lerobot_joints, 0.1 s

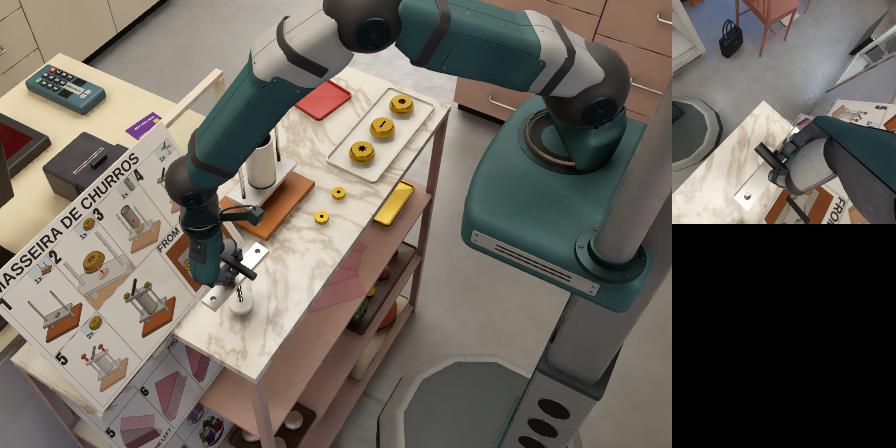R joints -39 58 85 37 -50, 474 310 155, -2 -60 -80, 2 80 -60, 9, tips 16 35 124, 20 59 126, 4 59 125. Torso joints 938. Base. Camera -27 812 1135, 32 -53 -78, -86 -51 0
{"j1.pos": -38.6, "j2.pos": 57.7, "j3.pos": 85.3, "j4.pos": 37.0, "j5.pos": -49.9, "grip.pos": 9, "thumb_x.pos": 15.9, "thumb_y.pos": 35.4, "thumb_z.pos": 123.9, "index_x.pos": 20.3, "index_y.pos": 59.1, "index_z.pos": 125.8, "middle_x.pos": 3.7, "middle_y.pos": 58.8, "middle_z.pos": 124.8, "t1.pos": 937.6, "forward.pos": 0.0, "left.pos": 0.0, "turn_left.pos": 0.0}

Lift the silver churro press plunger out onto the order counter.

{"j1.pos": -38.6, "j2.pos": 57.8, "j3.pos": 85.4, "j4.pos": 36.7, "j5.pos": -49.8, "grip.pos": 0, "thumb_x.pos": 17.4, "thumb_y.pos": 52.5, "thumb_z.pos": 117.8, "index_x.pos": 19.7, "index_y.pos": 42.8, "index_z.pos": 119.6, "middle_x.pos": 4.8, "middle_y.pos": 51.6, "middle_z.pos": 121.6, "t1.pos": 937.7, "forward.pos": 0.1, "left.pos": 0.0, "turn_left.pos": 0.0}
